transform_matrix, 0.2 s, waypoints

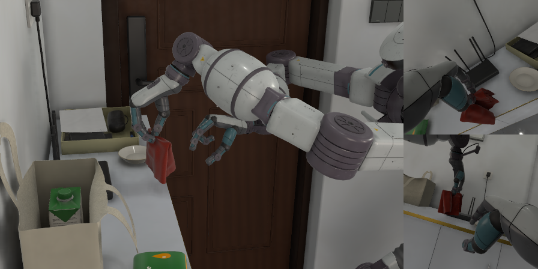R 743 -128 995, 66 37 -65, 71 -5 70, 31, tips 21 20 153, 22 89 155, 8 54 93. L 910 9 1114, -2 0 -100, -100 -3 2, 0, tips 23 -48 151, 32 -65 154, 5 -57 152. Camera 1044 1404 1679, -18 -91 -37, -98 19 1
right matrix: -0.229 0.715 0.661 0.743 0.928 -0.046 0.371 -0.128 0.296 0.698 -0.652 0.995; gripper: 0.031; thumb: 0.021 0.020 0.153; index: 0.022 0.089 0.155; middle: 0.008 0.054 0.093
left matrix: 0.029 -0.999 -0.019 0.910 -1.000 -0.029 0.000 0.009 -0.001 0.019 -1.000 1.114; gripper: 0.000; thumb: 0.023 -0.048 0.151; index: 0.032 -0.065 0.154; middle: 0.005 -0.057 0.152

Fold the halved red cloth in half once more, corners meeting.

right matrix: -0.270 0.800 0.535 0.755 0.871 -0.033 0.490 -0.119 0.410 0.599 -0.688 1.029; gripper: 0.021; thumb: 0.021 0.030 0.153; index: 0.022 0.086 0.155
left matrix: 0.029 -0.999 -0.019 0.895 -1.000 -0.029 0.000 0.030 -0.001 0.019 -1.000 1.133; thumb: 0.025 -0.074 0.140; index: 0.029 -0.047 0.144; middle: 0.007 -0.050 0.148
